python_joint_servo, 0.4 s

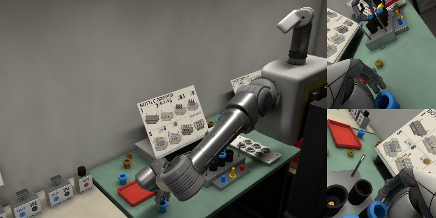R joints 20 28 -68 123 2 -75 48, 424 -1 120, 0 1 -100, 83 56 0, 32, tips 14 24 134, 26 72 135, 7 72 135, -11 45 64. L joints -13 72 -28 115 88 -37 -56, 346 419 50, 0 0 -100, -42 91 0, 54, tips 13 -16 134, 26 -86 136, 7 -86 136, -11 -44 71. Torso joints 914. Base. Camera -484 1126 1016, 69 -59 -42, -66 -75 -1
right.servo_j([0.345, 0.491, -1.195, 2.154, 0.028, -1.313, 0.830])
right.gripper.move(0.032)
right.move_thumb(0.014, 0.024, 0.134)
right.move_index(0.026, 0.072, 0.135)
right.move_middle(0.007, 0.072, 0.135)
right.move_ring(-0.011, 0.045, 0.064)
left.servo_j([-0.224, 1.258, -0.481, 2.000, 1.538, -0.640, -0.982])
left.gripper.move(0.054)
left.move_thumb(0.013, -0.016, 0.134)
left.move_index(0.026, -0.086, 0.136)
left.move_middle(0.007, -0.086, 0.136)
left.move_ring(-0.011, -0.044, 0.071)
torso.move(0.914)
base.move(0.000, 0.000, 0.000)

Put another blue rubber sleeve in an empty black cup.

right.servo_j([0.344, 0.491, -1.195, 2.151, 0.029, -1.312, 0.830])
right.gripper.move(0.019)
right.move_thumb(0.013, 0.029, 0.134)
right.move_index(0.026, 0.071, 0.135)
right.move_middle(0.006, 0.070, 0.135)
left.gripper.move(0.053)
left.move_thumb(0.013, -0.017, 0.134)
left.move_index(0.026, -0.084, 0.136)
left.move_middle(0.007, -0.084, 0.136)
